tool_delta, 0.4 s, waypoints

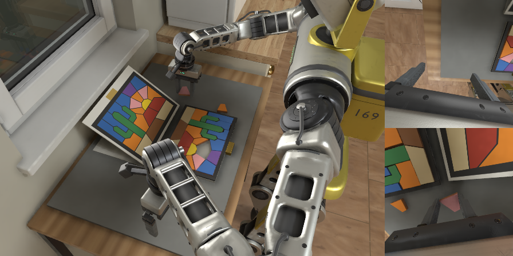R -24 778 875, -1 100 1, -94 -1 34, 44. L -55 669 334, -1 100 0, 50 0 87, 110. Base. Camera 839, 0 75 66, 100 0 0

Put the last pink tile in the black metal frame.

R530438485501500443496 L500500500 B500500500
